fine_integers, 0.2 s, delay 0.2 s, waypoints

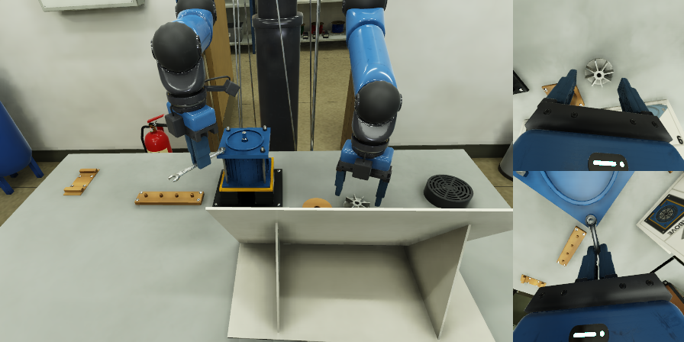R 548 -165 160, 1 0 -100, 72 70 0, 10. L 537 174 45, 0 0 -100, 40 92 0, 76. Camera 1042 -4 525, -78 -7 -63, -5 100 -6
54831,-16472,15988,12173,28890,-7,967,53671,17381,4545,6451,30737,-4,7607

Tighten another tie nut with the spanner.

54640,-16680,15988,12903,28682,-7,671,53607,17431,4606,6385,30764,-12,7607
